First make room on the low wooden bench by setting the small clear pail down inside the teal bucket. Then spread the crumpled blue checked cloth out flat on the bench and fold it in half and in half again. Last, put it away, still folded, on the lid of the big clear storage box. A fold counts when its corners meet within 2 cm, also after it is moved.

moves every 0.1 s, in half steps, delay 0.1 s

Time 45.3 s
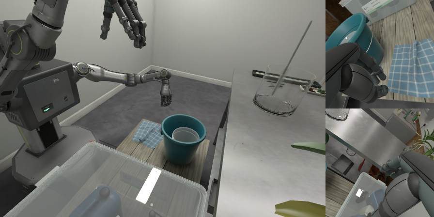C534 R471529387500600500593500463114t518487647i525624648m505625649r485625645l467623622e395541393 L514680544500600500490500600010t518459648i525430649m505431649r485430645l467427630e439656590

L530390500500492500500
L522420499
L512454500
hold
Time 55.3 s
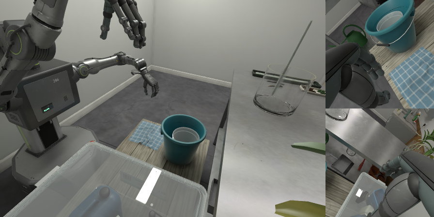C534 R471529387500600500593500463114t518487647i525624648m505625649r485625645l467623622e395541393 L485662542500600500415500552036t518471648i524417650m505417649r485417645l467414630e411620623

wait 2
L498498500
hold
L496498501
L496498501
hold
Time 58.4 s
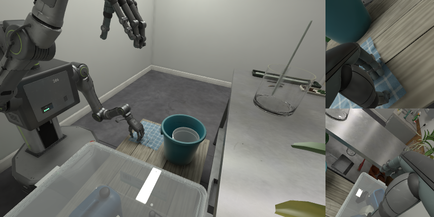C534 R471529387500600500593500463114t518487647i525624648m505625649r485625645l467623622e395541393 L463735493500600500411500546036t518471648i524417650m505418649r485417645l467414630e377722544

L462500511
L468480509i501502499
L484456512t500501501
L515434518
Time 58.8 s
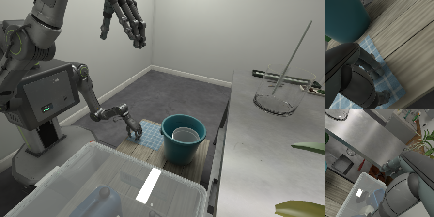C534 R471529387500600500593500463114t518487647i525624648m505625649r485625645l467623622e395541393 L458735494500600500411500546036t518471648i525417649m505418649r485417645l467414630e373723544

L548426531500498500500
L584438547500496500500
L606454560500494500500
L621464569500494500500
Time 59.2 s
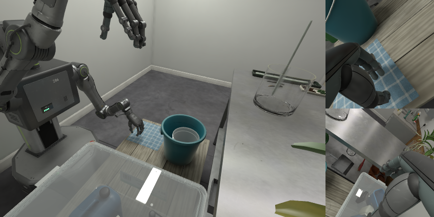C534 R471529387500600500593500463114t518487647i525624648m505625649r485625645l467623622e395541393 L464725498500600500411500545036t518472648i525418649m505418649r485417645l467414630e386718554

L627468571500494500500
L629470574500494498500
L629470574500492498500
L629470574500492498500
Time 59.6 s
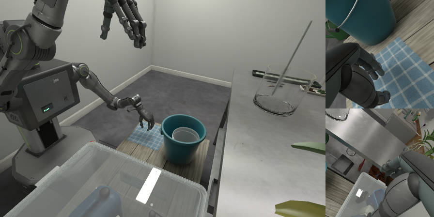C534 R471529387500600500593500463114t518487647i525624648m505625649r485625645l467623622e395541393 L487719511499600500409499542036t518471648i525418649m505418649r485417645l467414630e408702573

L627470571500492498500
L623472571500494498500
L614474563500494498500
L589480552
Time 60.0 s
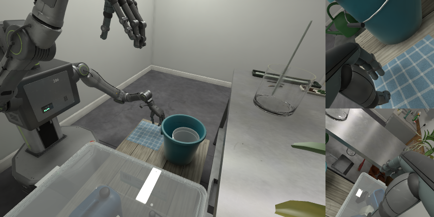C534 R471529387500600500593500463114t518487647i525624648m505625649r485625645l467623622e395541393 L505716521499600500408499539036t518471649i525418649m505418649r485417645l467414630e418693578

L563484536
L534490519501498496500
hold
hold
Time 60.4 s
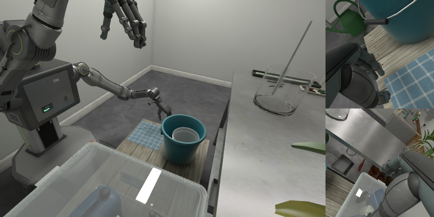C534 R471529387500600500593500463114t518487647i525624648m505625649r485625645l467623622e395541393 L518713528499600500407500537036t518471649i525418649m505418649r485417645l467414630e425686579

L500498500
hold
hold
L505516497
L513542494
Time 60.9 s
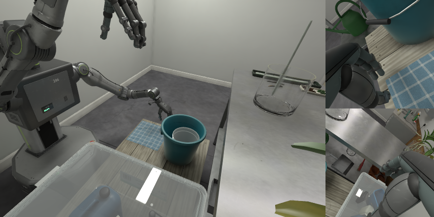C534 R471529387500600500593500463114t518487647i525624648m505625649r485625645l467623622e395541393 L519713528500600500407500537036t518471649i525418649m505418649r485417645l467414630e425686579

L519572493
L522594491
L517596492
L509588495
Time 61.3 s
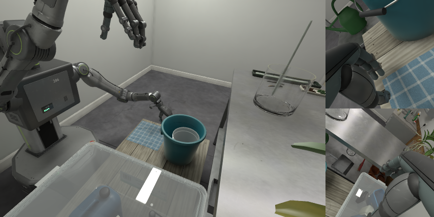C534 R471529387500600500593500463114t518487647i525624648m505625649r485625645l467623622e395541393 L522725527500600500407500537036t518471649i525418649m505418649r485417645l467414630e424691573

L502566498
L500542500
L500520500
hold
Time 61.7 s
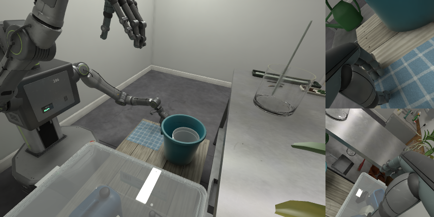C534 R471529387500600500593500463114t518487647i525624648m505625649r485625645l467623622e395541393 L523735527500600500407500537036t518472648i525418649m505418649r485417645l467414630e422694570

Lt500499499
hold
Lm500499500
Li499499501
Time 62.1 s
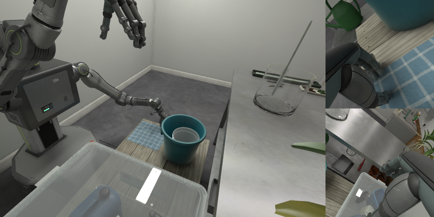C534 R471529387500600500593500463114t518487647i525624648m505625649r485625645l467623622e395541393 L523735527500600500407500537036t518473648i525418649m505418649r485417645l467414630e422694570

L496508501t500498500i499500500m500502500r500503500l500502500
L493508503t500496500i500503500m500504500r500506500l500505500
L491508505i500504500
L489508504t500496500m500504500r500506500l500505500
L489508504t500496500i500503500m500504500r500506500l500505500
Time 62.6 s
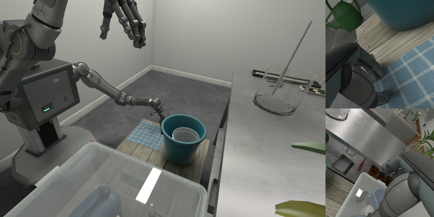C534 R471529387500600500593500463114t518487647i525624648m505625649r485625645l467623622e395541393 L523735527500600500407500537031t518470648i525421649m505422649r485422645l467419630e422694570

L487508504t500496500i500504500m500504500r500506500l500505500
L487508506m500504500r500506500l500505500
L487508506t500497500i500504500m500504500r500506500l500505500
L487508506t500497500i500504500m500504500r500506500l500505500
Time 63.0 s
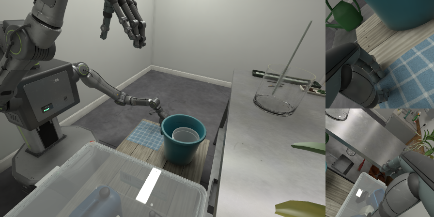C534 R471529387500600500593500463114t518487647i525624648m505625649r485625645l467623622e395541393 L521735527501600500407501537022t518466647i525425649m505426649r485430645l468425630e420695571

L487508506m500504500r500506500l500505500
L487508506t500498501i500504501m500504501r500506500l500505500
L487506506t500498501m500504501r500506500l500505500
L487508506t500497501i500505500m500505500r500506499l500505500
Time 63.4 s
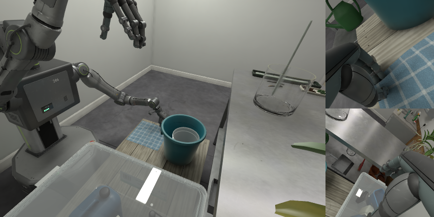C534 R471529387500600500593500463114t518487647i525624648m505625649r485625645l467623622e395541393 L520735528501600500407501537015t518462647i525428649m505431649r485436645l467430630e419695572

Lt500495500i500507499m500506499l500505500
Lt500495500i500507500m500506500l500505500
Lt500495500i500505500m500505500l500505500
Lt500495500i500505500m500505500l500504500
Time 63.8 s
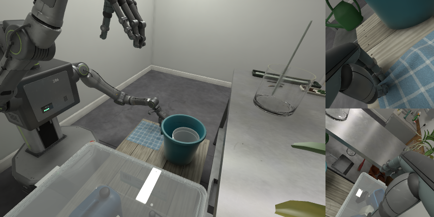C534 R471529387500600500593500463114t518487647i525624648m505625649r485625645l467623622e395541393 L519735528501600500407501537003t518457648i525435650m505438649r485442644l467437630e419695573

Lt500495500i500506499m500505500
Lt500494500i500506499
Lt500496499i500503499m500501499
Lt501485495i499509497m500504498
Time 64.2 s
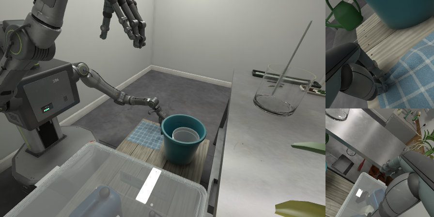C534 R471529387500600500593500463114t518487647i525624648m505625649r485625645l467623622e395541393 L519735528501600500407501537000t518455649i525438650m505441650r485442644l467440630e419695573

Lt502473489i498516494m501508496
Lt504462483i498522491m501512495
hold
hold
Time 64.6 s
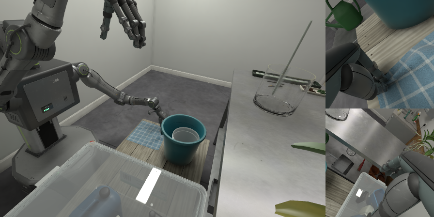C534 R471529387500600500593500463114t518487647i525624648m505625649r485625645l467623622e395541393 L519735528501600500407501537000t517454649i523439650m504442650r485442644l467440630e419695573

hold
L491486507
L484462510
L474434512499500496500t506462482
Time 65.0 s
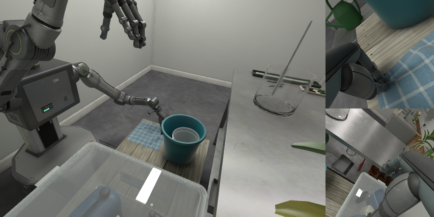C534 R471529388500600500593500463114t518487647i525624648m505625649r485625645l467623622e395541393 L518734529500600500407500537000t516454649i522439650m503443650r485442644l467440630e418695574

L466414511495500491500
L455410518494500485500
L444418522491500478500
L431434526488500470500
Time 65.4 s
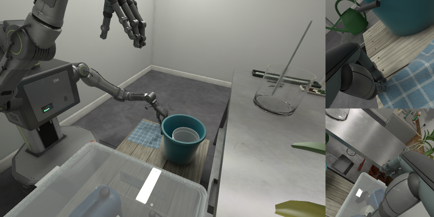C534 R471529387500600500593500463114t518487647i525624648m505625649r485625645l467623622e394541393 L513722531506600498407507537000t516454649i522439650m503443650r485442644l467440630e416692582

L419450530485500463500
L410470533484500459500
L404486536482502459500
L402504536484502461500
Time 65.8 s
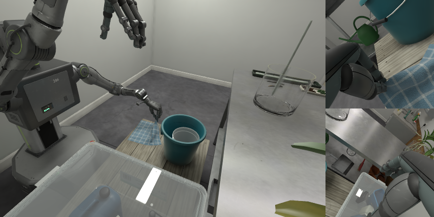C534 R471529387500600500593500463114t518487647i525624648m505625649r485625645l467623622e394541393 L502714536526596491411528535000t516454649i522439650m503443650r485442644l467440630e401687599

L404518534483502463500
L412538531485500465500
L423556529487500468500
L438574523488500470500
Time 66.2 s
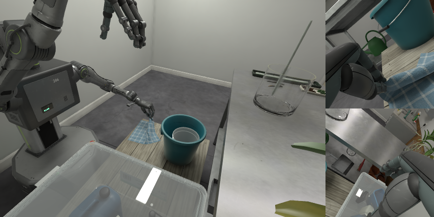C534 R471529387500600500593500463114t518487647i525624648m505625649r485625645l467623622e394541393 L488717541545587482419549532000t516454649i522439650m503442650r485442644l467440630e377685611

L451584519490500474500
L464578511491500478500
L477564507492500483500
L487540504
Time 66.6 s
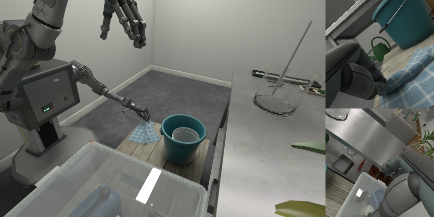C534 R471529387500600500593500463114t518487647i525624648m505625649r485625645l467623622e395541393 L481730544557579477427562529000t516454649i522439650m503442650r485442644l467440630e359693606

L494520501
hold
hold
hold
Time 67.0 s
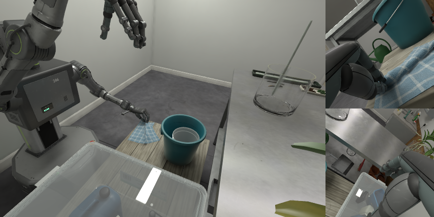C534 R471529387500600500593500463114t518487647i525624648m505625649r485625645l467623622e395541393 L480734544560577476429564528000t516454649i522439650m503442650r485442644l467440630e355697602

hold
Lt505467485i501518492m502507495r500498501l499498500
L500494500t503487494i502503498m501493499r500490501l497490501
Lt501510499i502486500m500483500r500481501l499481501
L500492500t500520500i499481499m501479501r500475501l500478500
L498492500t501524501i499480499m501485499r500484500l501486499
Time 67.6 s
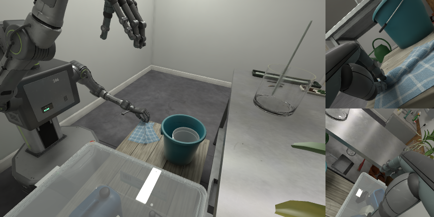C534 R471529387500600500593500463114t518487647i525624648m505625649r485625645l467623622e395541393 L480733544560577476429564528000t517451647i525435650m504435649r485433645l465431631e355697603

L498492500t500514501i500488499m501489499r500492499l501492499
Lt500510501i500496500m500495499l501496499
L498496502t500508501
L495488503502500502500t500508501i500501500l500499500
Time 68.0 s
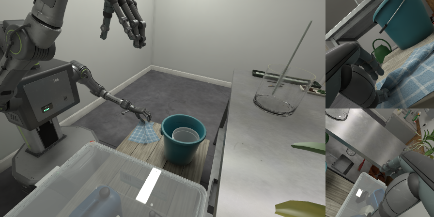C534 R471529387500600500593500463114t518487647i525624648m505625649r485625645l467623622e395541393 L480732544560577476429564528033t518468647i525416649m505418649r485417645l467416630e356696603

L491478505505500509500t499508501i500501500
L485458506509500520500t499507501
L481436507512502530500t499502501
L485412504515506535500t500497500
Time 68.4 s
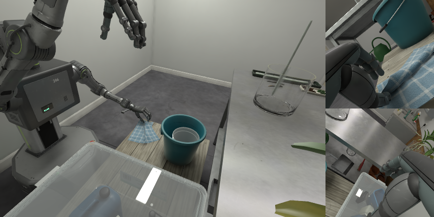C534 R471529388500600500593500463114t518487647i525624648m505625649r485625645l467623622e395541393 L479728545555581478425559529041t518476648i525417649m504417649r485417645l467414630e359690610

L494396501517510535500t500495500
L507386495518514531500
L517380492518518527500
L526374490517520525500
